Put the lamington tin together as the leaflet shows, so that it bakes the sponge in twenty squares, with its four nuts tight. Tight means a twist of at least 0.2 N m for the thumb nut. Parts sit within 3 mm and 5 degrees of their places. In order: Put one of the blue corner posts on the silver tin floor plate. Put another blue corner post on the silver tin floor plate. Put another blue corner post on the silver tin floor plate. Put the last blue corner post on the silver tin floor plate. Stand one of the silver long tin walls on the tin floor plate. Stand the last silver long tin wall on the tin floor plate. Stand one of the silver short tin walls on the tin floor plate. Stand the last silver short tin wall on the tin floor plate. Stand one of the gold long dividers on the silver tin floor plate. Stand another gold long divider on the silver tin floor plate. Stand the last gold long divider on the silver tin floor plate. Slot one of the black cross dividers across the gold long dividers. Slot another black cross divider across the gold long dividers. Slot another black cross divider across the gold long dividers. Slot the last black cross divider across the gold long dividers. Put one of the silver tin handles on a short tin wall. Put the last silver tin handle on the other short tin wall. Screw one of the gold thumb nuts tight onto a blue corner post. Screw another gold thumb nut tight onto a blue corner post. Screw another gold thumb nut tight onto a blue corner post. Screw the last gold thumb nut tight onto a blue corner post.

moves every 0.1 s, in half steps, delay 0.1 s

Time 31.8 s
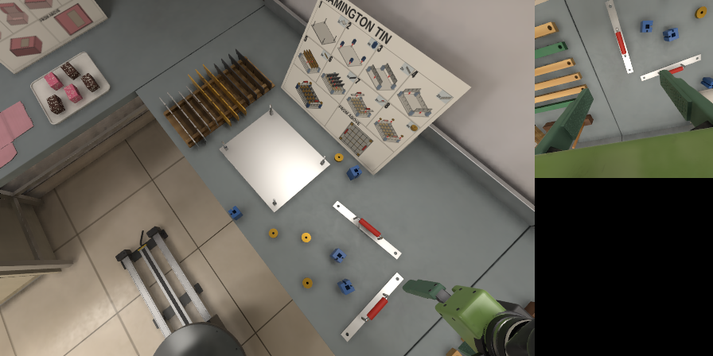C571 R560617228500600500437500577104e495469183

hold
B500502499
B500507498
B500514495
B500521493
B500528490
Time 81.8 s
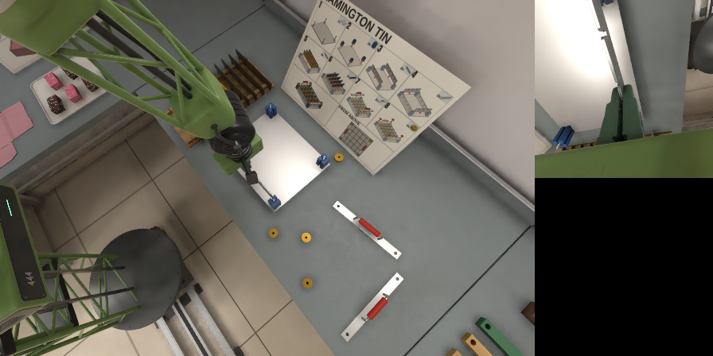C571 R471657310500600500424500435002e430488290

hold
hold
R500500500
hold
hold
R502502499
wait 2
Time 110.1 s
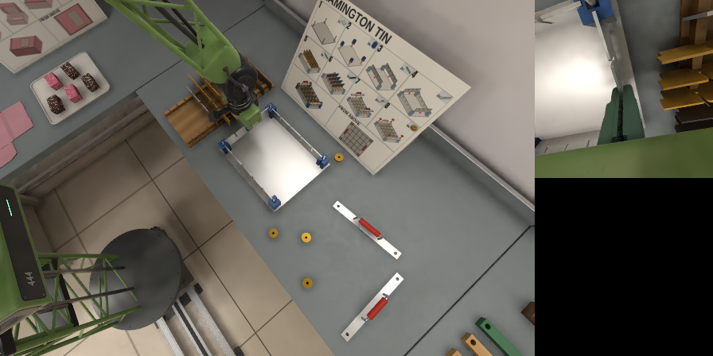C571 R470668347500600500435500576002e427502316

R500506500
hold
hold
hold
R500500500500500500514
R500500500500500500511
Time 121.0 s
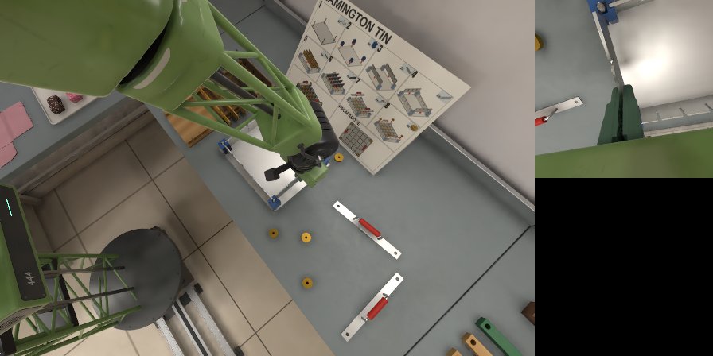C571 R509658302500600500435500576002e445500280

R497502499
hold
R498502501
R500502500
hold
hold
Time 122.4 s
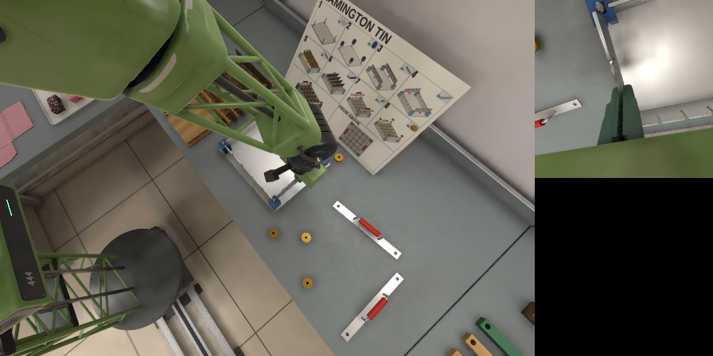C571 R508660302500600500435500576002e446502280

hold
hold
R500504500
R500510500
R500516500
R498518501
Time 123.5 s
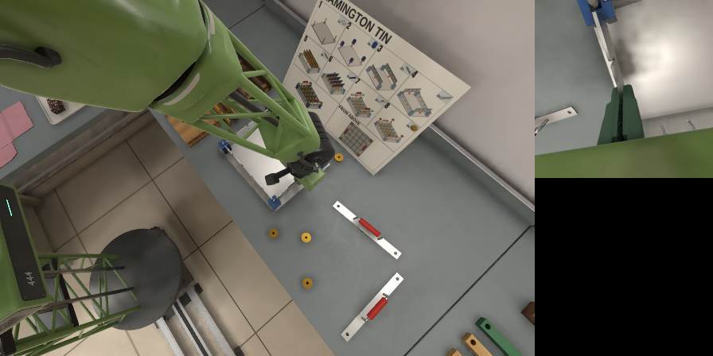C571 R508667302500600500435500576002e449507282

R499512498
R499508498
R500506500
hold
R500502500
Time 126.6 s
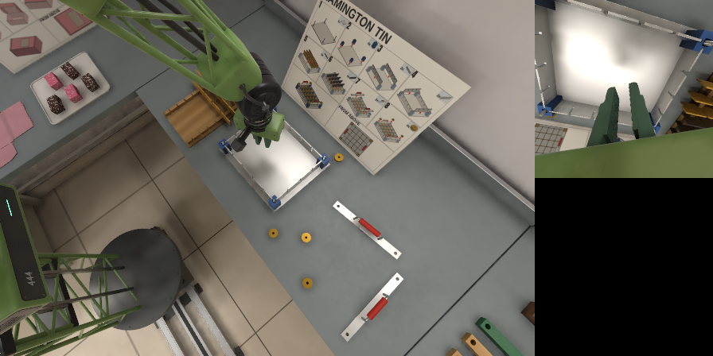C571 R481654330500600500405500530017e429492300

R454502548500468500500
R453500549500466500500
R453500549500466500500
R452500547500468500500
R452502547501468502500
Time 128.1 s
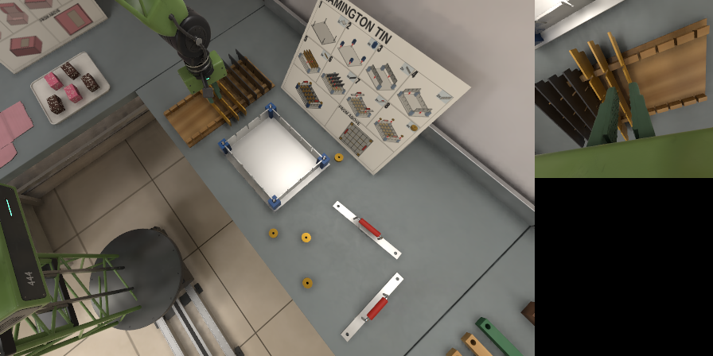C571 R443654368500600500419501442017e404489328

R458518543501488502500
R473538529500494500500
R489556512
R498558504
R498546501
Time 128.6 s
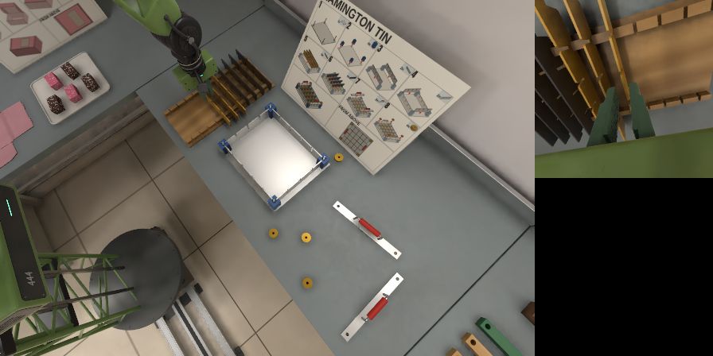C571 R437663374500600500422500437017e403495335

R500532500
R500522500
R500510500
hold
hold
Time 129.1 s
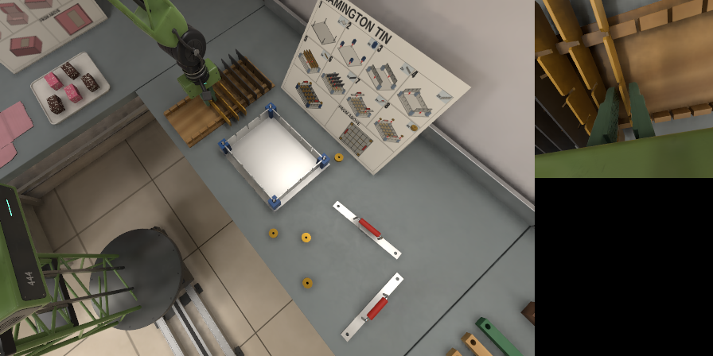C571 R437670375500600500422500437017e406501339

hold
R500500500500500500483
hold
hold
hold
hold
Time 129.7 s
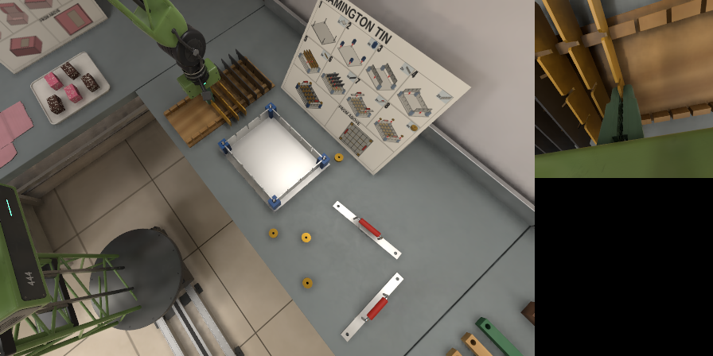C571 R437669374500600500422500437003e406501339

hold
hold
hold
R503490501
R503476501
R501456502
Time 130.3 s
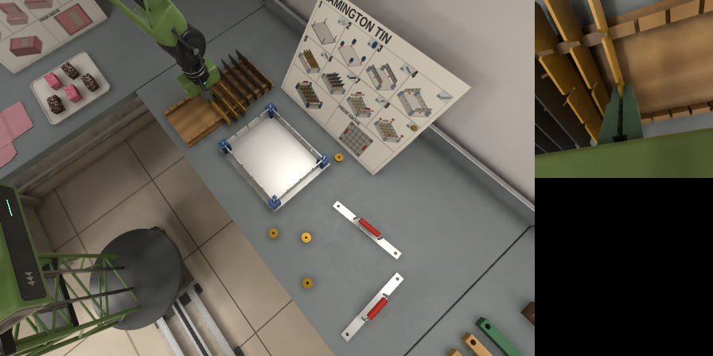C571 R437667374500600500422500437002e405499338

R499440503
R497422499
R503414493
R521430470
R542460443
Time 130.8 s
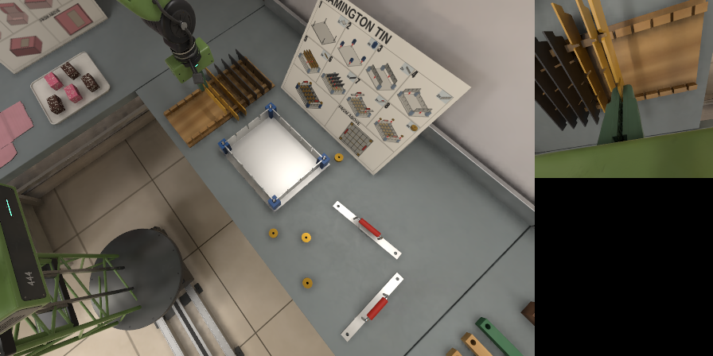C571 R439648372500600500422501437002e399486328

R556484427
R556496424
R556500424500498500500
R558502423
R560500422
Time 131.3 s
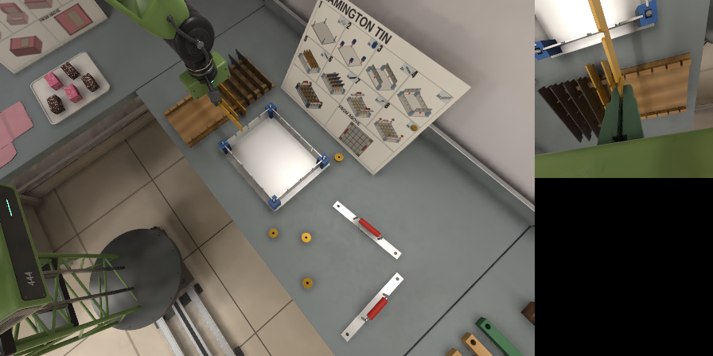C571 R452647354500600501423500436002e407483317

R560500422
R558500423
R558500423
R558500423497498499500
R559502425
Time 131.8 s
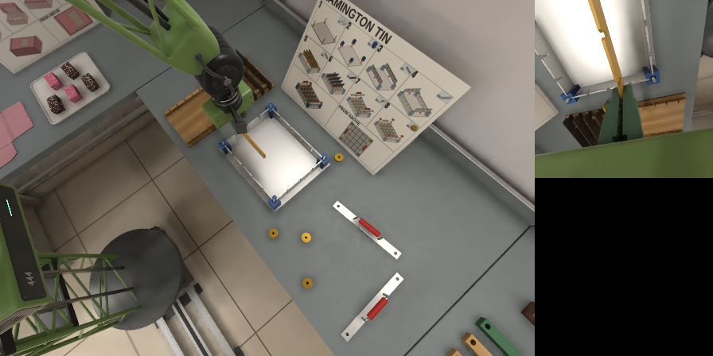C571 R469647331500600500423500436002e420484300

R557504426500498500500
R552512429
R536532452
R515548479
R502546496
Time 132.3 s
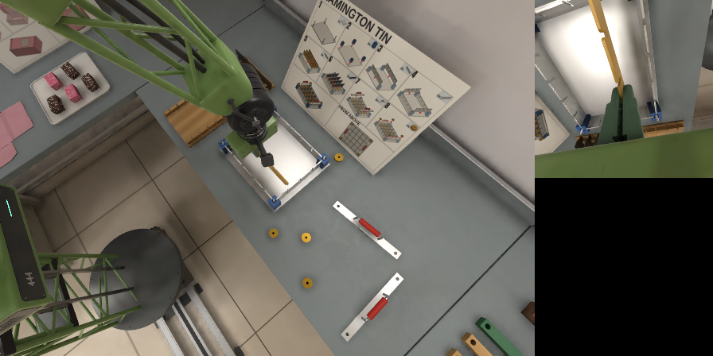C571 R480653317499600500424500435002e430489292

R501530497
R499514498
hold
hold
hold
hold
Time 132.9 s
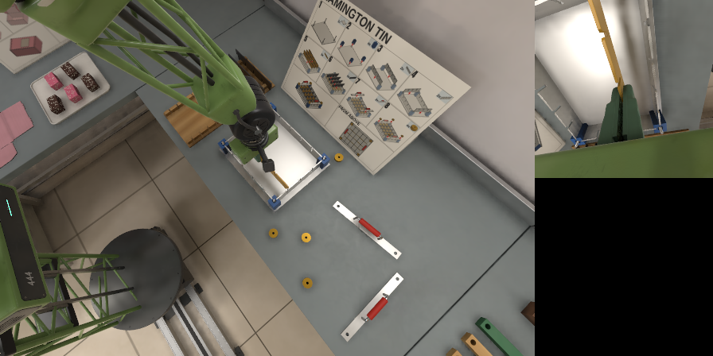C571 R480657317500600500424500435002e432492293

R500502500
R500506500
R500510500
R500510500
R500512500
R500514500
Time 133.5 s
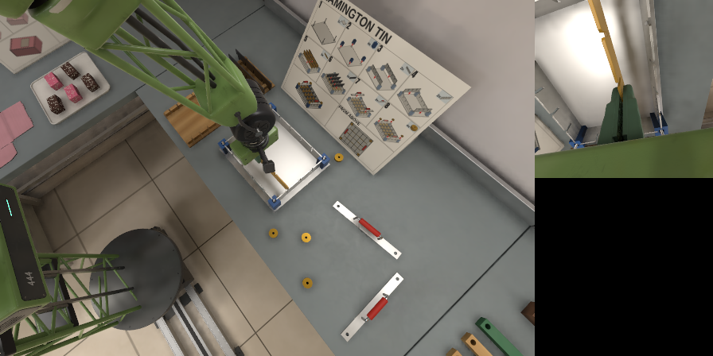C571 R480660317500600500424500435002e434493293

R500514500
R500514500
R500512500
R500512500
R500510500
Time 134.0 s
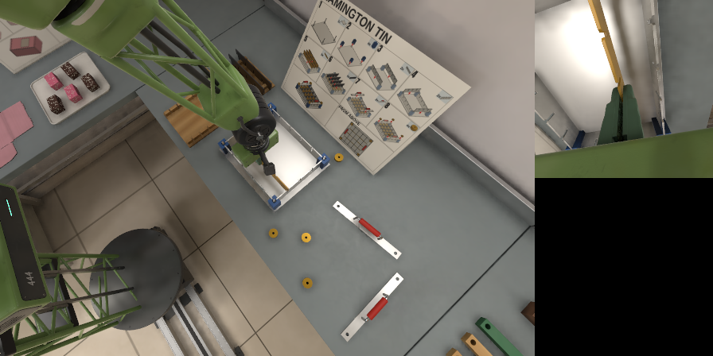C571 R480663317500600500424500435002e435496294

R500510500
R500508500
R500506500
hold
hold
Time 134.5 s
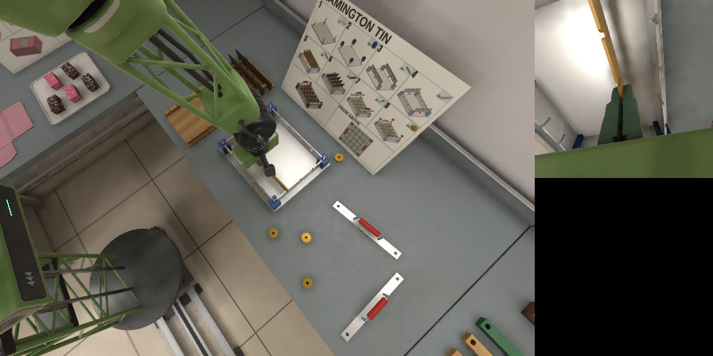C571 R480666317500600500424500435002e437498295

R500500500
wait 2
R500504500
R500508500
R500512500
R500512500
R500510500
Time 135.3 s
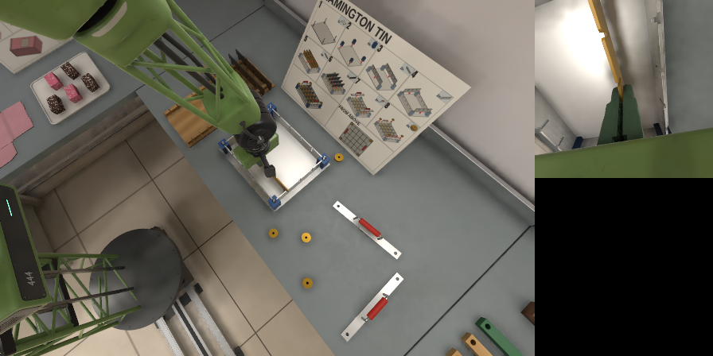C571 R480667317500600500424500435002e437499295

R500510500
R499506498
R500504500
R500502500
hold
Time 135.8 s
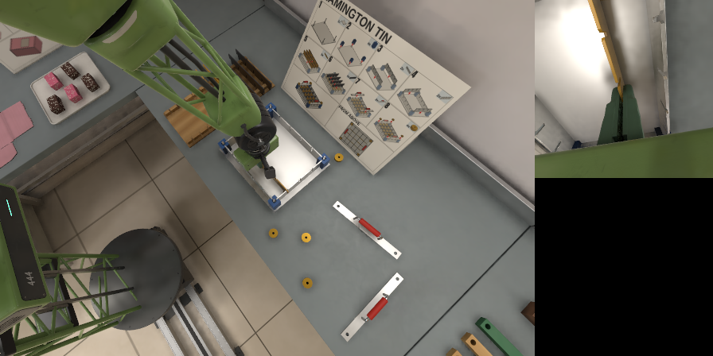C571 R480669317500600500424500435002e438500296

hold
R500502500500500500514
R500502500500500500511
hold
hold
hold
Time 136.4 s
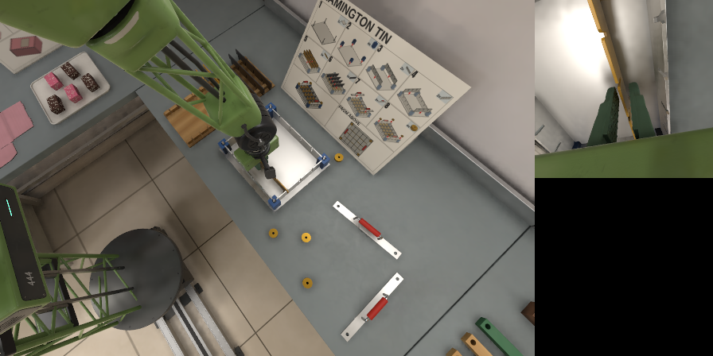C571 R480670317500600500424500435017e439501296

hold
R500490500
R500476500
R500458500
R498446504
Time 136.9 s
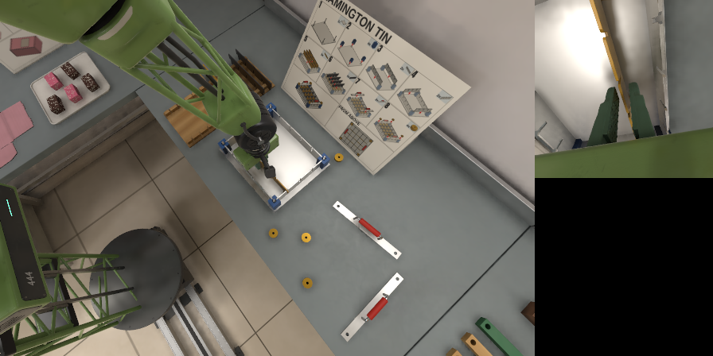C571 R480666317500600500424500435017e436497295

R489440521
R478446540
R466468562
R455490575500502500500
R451500583
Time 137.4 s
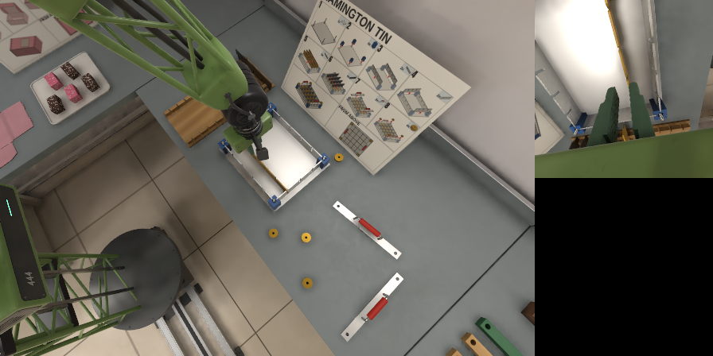C571 R475654327500600500424500435017e426489301

R450500581
R451500580
R452500582
R452500582
R451498580500502500500
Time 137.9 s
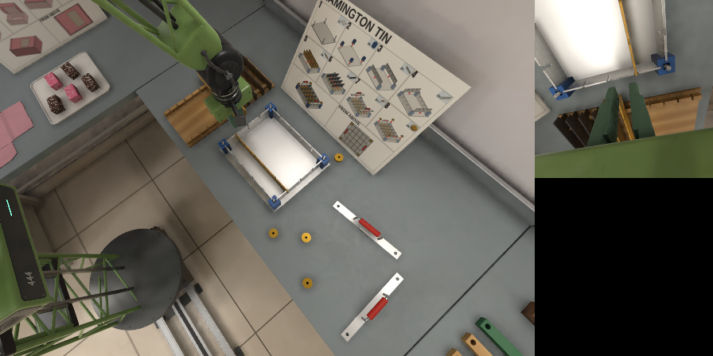C571 R462654349500600500423500436017e416490316

R452500582
R451500583
R451502583
R453506579
R459524566
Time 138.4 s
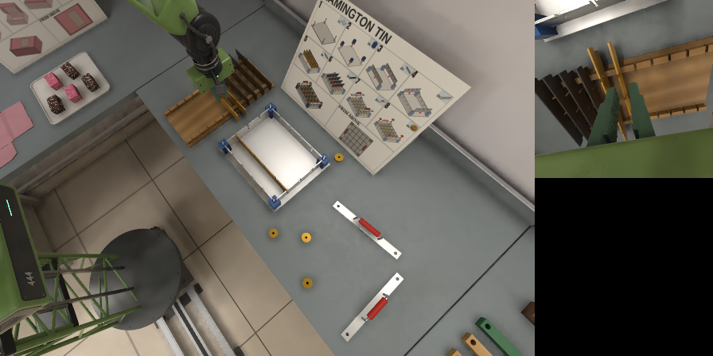C571 R450654368500600500423500437017e408491327

R469546548501502502500
R484558527
R495560510
R499544503
R500530500
